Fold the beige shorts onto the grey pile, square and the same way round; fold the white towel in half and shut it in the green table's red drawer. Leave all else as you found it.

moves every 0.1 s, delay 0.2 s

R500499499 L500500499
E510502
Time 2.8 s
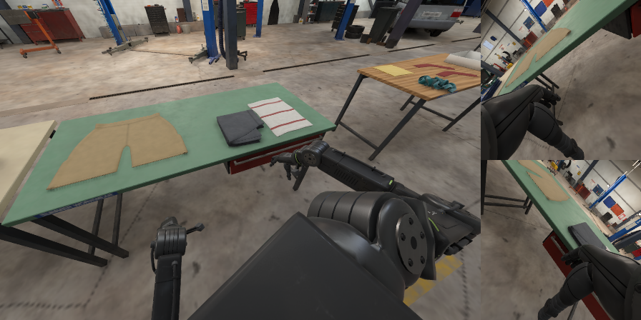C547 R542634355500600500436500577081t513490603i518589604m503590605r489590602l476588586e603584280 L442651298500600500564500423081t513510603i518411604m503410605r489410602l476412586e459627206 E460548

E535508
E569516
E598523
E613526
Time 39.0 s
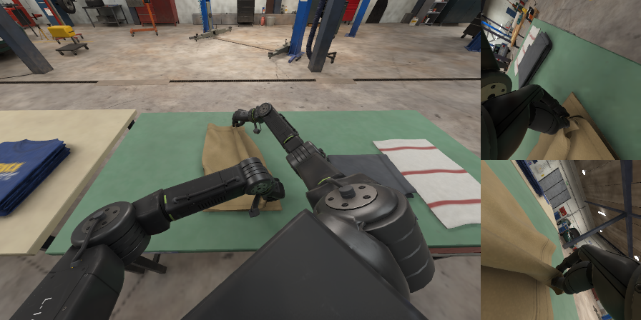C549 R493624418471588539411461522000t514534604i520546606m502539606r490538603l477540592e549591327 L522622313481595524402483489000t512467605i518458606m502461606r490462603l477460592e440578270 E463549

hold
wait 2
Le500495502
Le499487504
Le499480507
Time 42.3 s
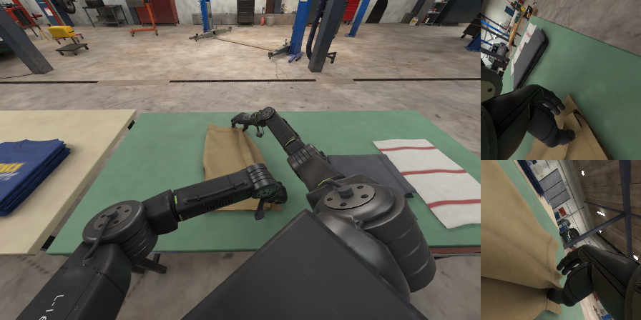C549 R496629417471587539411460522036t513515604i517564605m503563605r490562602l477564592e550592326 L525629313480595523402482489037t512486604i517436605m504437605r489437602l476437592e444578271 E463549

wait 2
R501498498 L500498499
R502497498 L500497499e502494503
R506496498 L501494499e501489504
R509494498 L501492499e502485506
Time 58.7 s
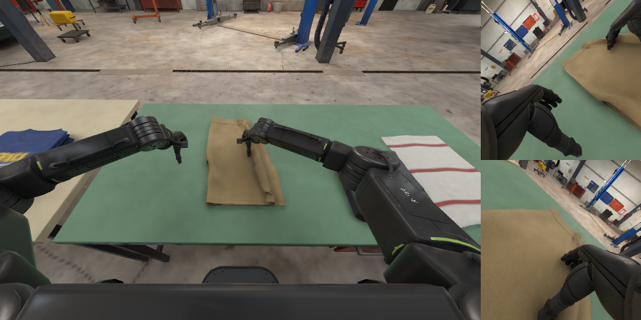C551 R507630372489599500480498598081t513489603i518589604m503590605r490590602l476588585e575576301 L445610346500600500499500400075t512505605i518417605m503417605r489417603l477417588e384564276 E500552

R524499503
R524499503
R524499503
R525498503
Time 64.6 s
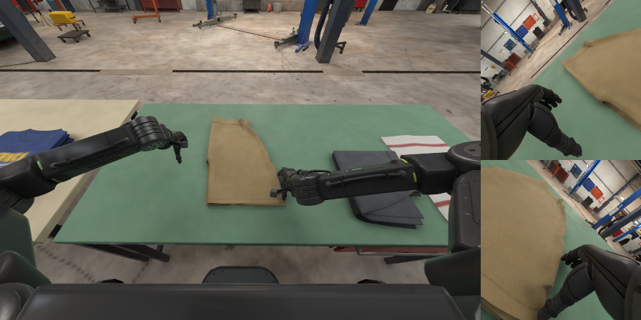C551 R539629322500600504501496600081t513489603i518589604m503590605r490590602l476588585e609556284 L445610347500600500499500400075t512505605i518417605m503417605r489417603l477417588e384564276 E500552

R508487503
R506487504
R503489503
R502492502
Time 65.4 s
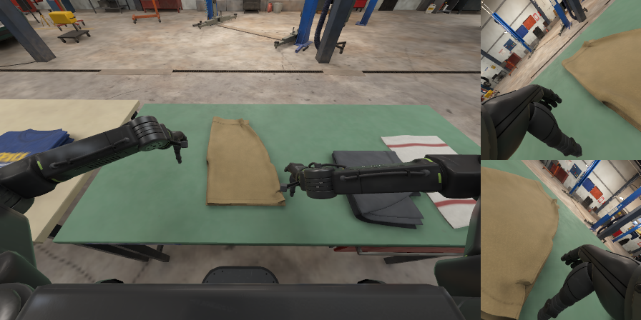C551 R544624323500600504501496600081t513489603i518589604m503590605r490590602l476588585e612553280 L445610347500600500499500400075t512505605i518417605m503417605r489417603l477417588e384564277 E500552

R497499503t500505501i500495501m500495500r500495500l500496503 L503501500
R494499508e493495510 L507503501
R489499515t500505501i500495501m500495500r500495500l500497502 L513506502
R485499521t500505501m500499500l500498501 L518509504
R481498527t500511502i500495501m500498500 L523512505501500500500
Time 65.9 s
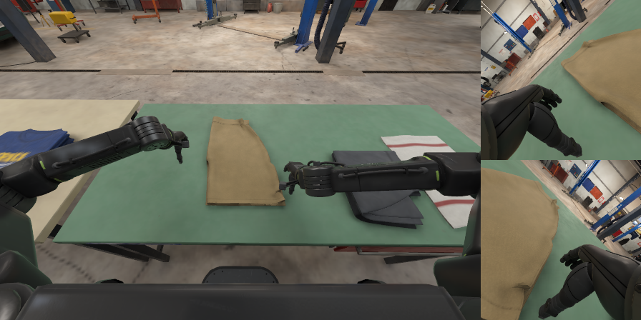C551 R542624325500600504501496600078t513494604i518584605m503585605r490585602l476584588e610552283 L447610347500600500499500400075t512505605i518417605m503417605r489417603l477417588e385565278 E500552

R478498531499500500500t499500500i500500499 L526514506
R476497533t500497499i500501499 L529515506
R476497535t500495499 L530516506501500500500
R475497535i500501500e470498524 L531516507
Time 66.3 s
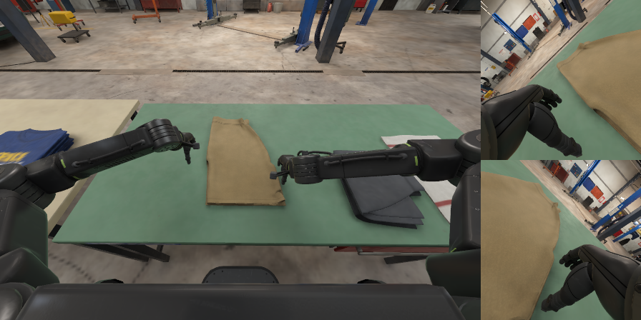C551 R536624334500600503501497600072t512498605i518582605m503583605r490584602l477582589e603551290 L454614349500600500499500400075t512505605i518417605m503417605r489417603l477417588e390568283 E500552

R476497535e469496523 L531515507501500500500
R477497533e471498520 L529514506
R479497529 L526513505501500500500
R483498523500500500500 L521510503
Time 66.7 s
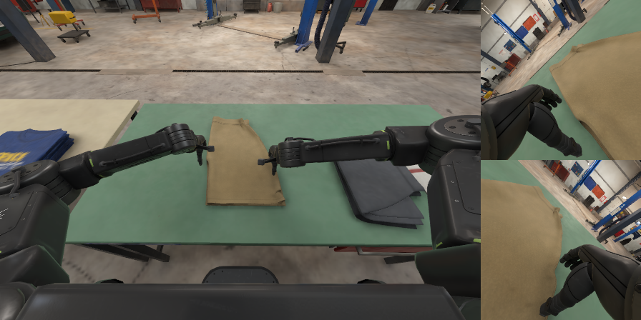C551 R528623345500600502501498600075t513496605i518583605m503583605r490584602l477582589e594550297 L464619351500600501500501400075t512505605i518417605m503417605r489417603l477417588e398573288 E500552

R487498517 L516508503501500500500
R492498510
R496499505
hold
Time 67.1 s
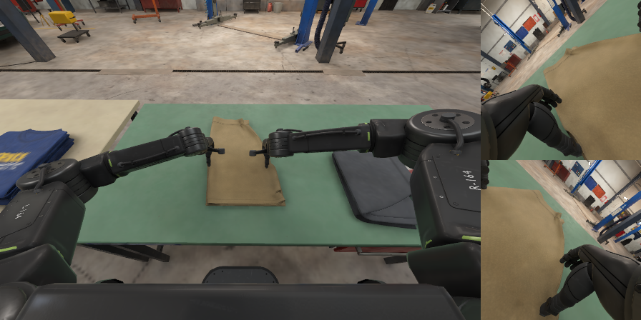C551 R524623352500600502501498600075t513496605i518583605m503583605r490584602l477582589e589551300 L469623353500600501500501400075t512505605i518417605m503417605r489417603l477417588e402575291 E500552

L501499499
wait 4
L501499500
L502499500
hold
hold
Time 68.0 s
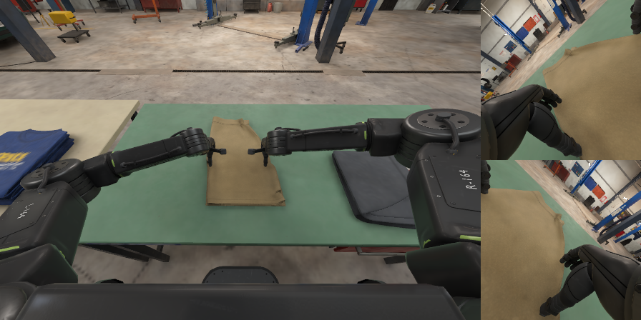C551 R523623353500600502501498600075t513496605i518583605m503583605r490584602l477582589e588551300 L470623353500600502500502400075t512505605i518417605m503417605r489417603l477417588e403575291 E500552

hold
hold
R500500499 L500501499
R501502499 L500503499
R501505499 L500505499
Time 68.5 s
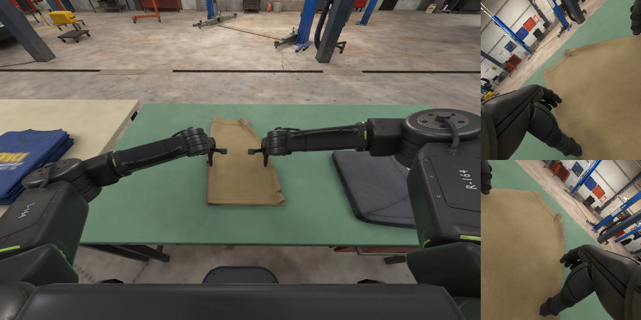C551 R523623353500600502501498600075t513496605i518583605m503583605r490584602l477582589e588551300 L470623353500600502499502400075t512505605i518417605m503417605r489417603l477417588e403575291 E500552

R500507500 L501507499
R500510500499499500500 L501509499
R500511500 L501511499499500500500
R500511499 L501512499
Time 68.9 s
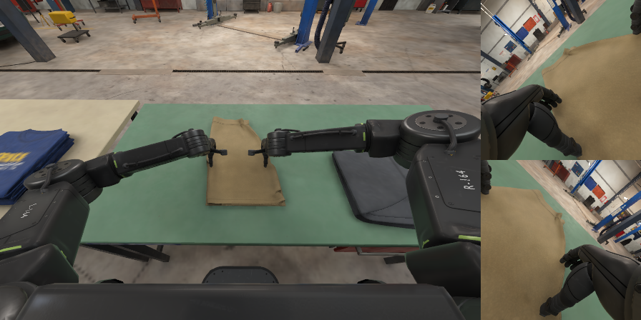C551 R524625353500600502501498600075t513496605i518583605m503583605r490584602l477582589e588552300 L470625353500600502499502400075t512505605i518417605m503417605r489417603l477417588e404576291 E500552

R500510499499500500500 L501511500
R500508500 L501508500
R500506500 L500506500
hold
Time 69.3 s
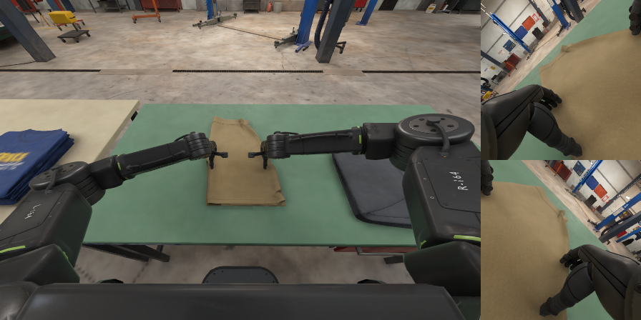C551 R524629353500600500500500600075t513496605i518583605m503583605r490584602l477582589e587554301 L471629353500600501499501400075t512505605i518417605m503417605r489417603l477417588e404578291 E500552

L500502499
hold
Lr500500499
hold
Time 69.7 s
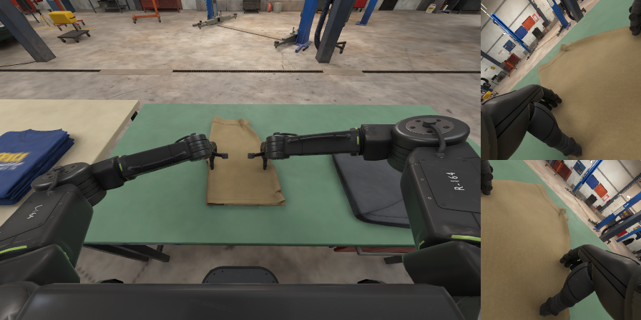C551 R523630353500600500500500600075t513496605i518583605m503583605r490584602l477582589e587555301 L471630353500600501499501400075t512505605i518417605m503417605r490417602l477417588e405579291 E500552

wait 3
R499500499
hold
Rm501500500
hold
hold
R500500499 L500500499
R500502499 L500501499
R500503499m499500500 L500502499
R500504499 L500502499r500500501
R500505499 L500502499
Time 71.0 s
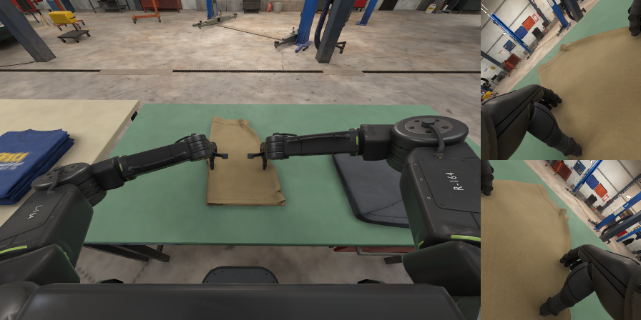C551 R523630353500600500500500600075t513496605i518583605m504583605r490584602l477582589e587555301 L471630353500600501499501400075t512505605i518417605m503417605r490417602l477417588e405579291 E500552

R500505499 L500502499499500500500
L500502499
L500502499
L500502499
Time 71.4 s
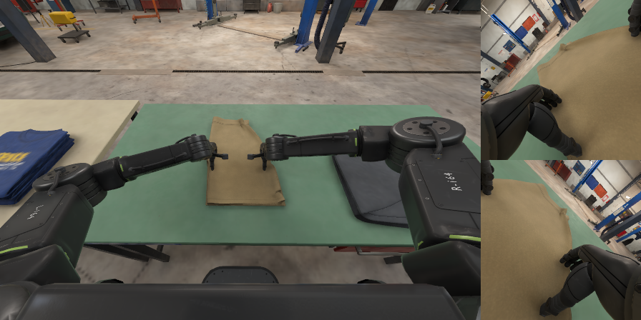C551 R523631353500600501500499600075t512495605i518583605m503583605r489583602l477582589e587556301 L471630354500600501499501400075t512505605i518417605m504416605r490416602l477417588e405579291 E500552

Rm500500501 Lt501500500
L500502499
Lt501500500
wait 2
Rt501505500i500494500m500495500r500495500l500495502 L499502500t500495500i500506500m500506500r500504500l500504502
L499503500
Rm500495500r500495500l500495502 Lr500504500l500504502
